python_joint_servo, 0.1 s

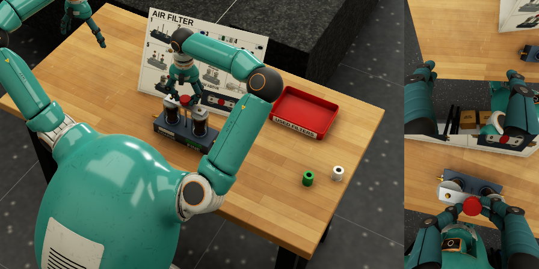R joints 161 47 -99 103 132 -80 151, 395 9 1022, -1 0 -100, 33 -95 0, 29, tips 0 -23 146, 12 22 146, -12 23 147. L joints 37 137 8 94 -44 99 -71, 401 391 1106, 0 0 -100, 0 -100 0, 126, tips 0 75 145, 12 -74 147, -12 -74 147. Torso joints 356. Base. Camera -653 -660 2337, 55 32 -77, 50 -86 0
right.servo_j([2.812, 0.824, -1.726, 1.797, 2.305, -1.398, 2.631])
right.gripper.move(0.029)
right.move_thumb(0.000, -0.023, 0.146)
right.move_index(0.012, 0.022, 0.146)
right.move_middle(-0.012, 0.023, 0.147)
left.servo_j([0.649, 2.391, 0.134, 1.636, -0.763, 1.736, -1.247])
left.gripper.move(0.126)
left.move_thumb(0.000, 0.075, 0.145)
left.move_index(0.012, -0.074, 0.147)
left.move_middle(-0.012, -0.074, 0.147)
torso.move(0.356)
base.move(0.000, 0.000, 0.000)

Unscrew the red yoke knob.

right.servo_j([2.812, 0.824, -1.726, 1.797, 2.304, -1.398, 2.629])
right.gripper.move(0.011)
right.move_thumb(0.000, 0.014, 0.124)
right.move_index(0.012, -0.009, 0.132)
right.move_middle(-0.012, -0.010, 0.131)
